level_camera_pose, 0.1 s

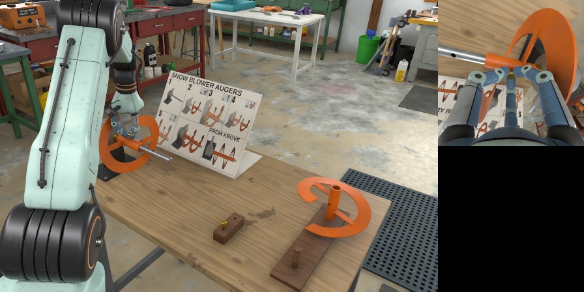R -276 522 997, -5 100 7, -64 -8 76, 9, tips 0 -12 146, 11 7 146, -11 6 146. Base. Camera 694, 1 49 87, 100 -2 0
R431630499495600507436492576009t500500500i500500500m500500500 B500500500

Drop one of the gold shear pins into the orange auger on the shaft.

R431631499494600507436491576000t500503498i497498498m504498498
